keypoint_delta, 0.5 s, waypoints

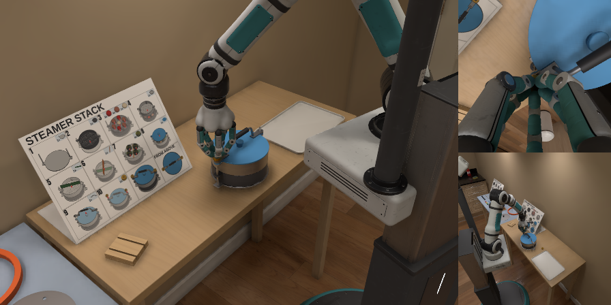R -48 751 1058, 0 100 0, 73 0 -69, 11, tips 0 -14 147, 13 -4 147, 8 11 147, -8 11 147, -13 -4 147. Base. Camera 1763, -1 58 81, 100 2 0

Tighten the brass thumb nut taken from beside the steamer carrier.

R501507499521500510481500491t500500499i500500500m500500500r500501500l499500501 B500500500
